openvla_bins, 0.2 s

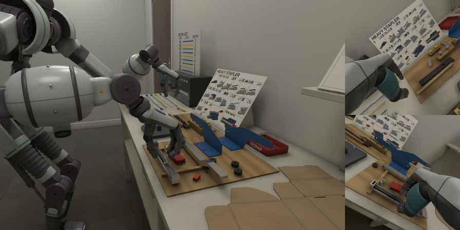R -32 121 711, 0 95 30, 95 -10 31, 32, tips 22 32 153, 29 83 154, 6 85 154. L -9 -121 1232, 0 95 30, -99 5 -14, 18, tips 21 -31 153, 23 -85 155, 8 -55 93. Camera 385, 0 -96 -30

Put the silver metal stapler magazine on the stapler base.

128 128 128 128 128 128 78 128 126 128 129 130 129 128 130 128 128 128 128 128 128 128 40 128 128 128 128 128 128 128 128 128
